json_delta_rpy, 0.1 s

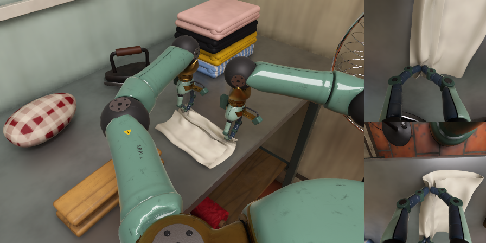R 446 36 38, 0 0 -100, -72 69 0, 0, tips 0 1 96, 0 11 96. L 551 146 37, 0 0 -100, -72 69 0, 0, tips 0 0 96, 0 -11 96. Camera -78 164 531, 76 -1 -65, -2 -100 -1

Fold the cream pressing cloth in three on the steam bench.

{"right": {"position": {"x": -1.3, "y": 1.4, "z": 0.0}}, "left": {"position": {"x": -1.2, "y": 1.0, "z": 0.9}}}
